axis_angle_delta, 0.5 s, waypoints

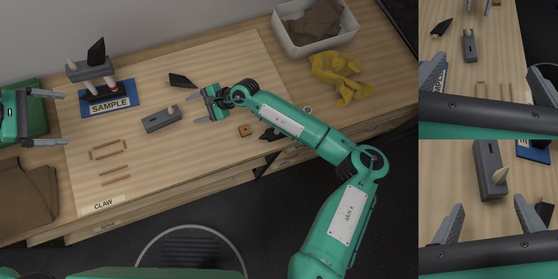R 630 -22 119, 3 75 -66, 81 37 46, 68. L 487 292 347, 23 -76 -61, -97 -20 -12, 110. Base. Camera 213 -83 1002, 33 1 -94, 3 -100 0

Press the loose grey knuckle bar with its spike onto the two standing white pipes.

right position: 2.3 6.4 -1.4; rotation: -0.17 0.97 0.17 28.8; gripper: 7.0
left position: 0.0 0.1 0.0; rotation: -0.97 0.08 -0.21 0.1
base: 0.0 0.0 0.0
